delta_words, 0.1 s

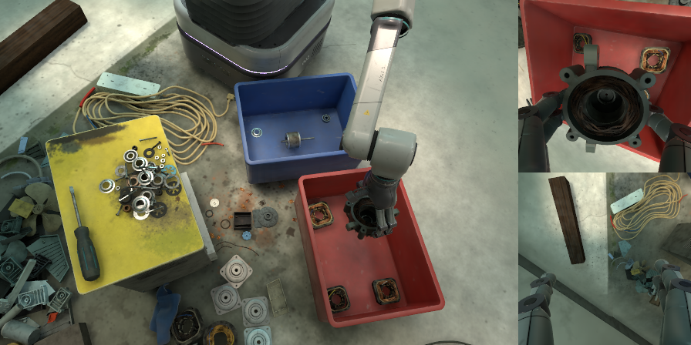R -700 385 711, 0 100 0, 81 0 -59, 126, tips 0 -75 146, 12 74 147, -12 74 147. L 309 775 239, 11 96 -26, -27 28 92, 84, tips 0 53 146, 12 -48 147, -12 -48 147. Camera 1037, 4 91 41, 100 -4 0

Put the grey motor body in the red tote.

R right 0 tipaway 0 L right 4 down 25 away 3 tipnear 3 tipright 1 close 15t500468496i500526497m500526497
